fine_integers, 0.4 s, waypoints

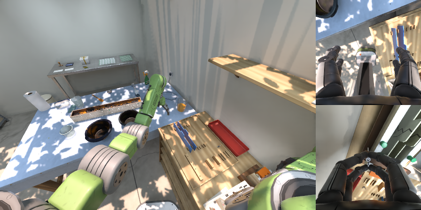R 246 -724 153, 0 1 -100, -74 67 1, 0, tips 19 -7 145, 18 7 144, -18 6 144, -18 -7 145. L 636 -38 286, 0 0 -100, 0 -100 0, 126, tips 18 74 147, 18 -74 147, -18 -74 147, -18 74 147. Base. Camera 118 -9 847, 73 -4 -69, -6 -100 0
24601,-72410,15257,12749,-28691,-101,0,1883,-729,14455,1842,706,14423,-1842,643,14411,-1842,-701,14468,63564,-3789,28624,-31400,-5,32,12610,1842,7399,14658,1842,-7408,14653,-1842,-7408,14653,-1842,7407,14654,0,0,0

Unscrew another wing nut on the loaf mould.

24524,-72457,15441,12851,-28640,-61,61,1839,-900,14474,1842,879,14439,-1842,809,14444,-1842,-848,14485,63554,-3802,28628,-31408,-2,14,12610,1842,7402,14657,1842,-7409,14653,-1842,-7409,14653,-1842,7410,14653,-7,-7,1
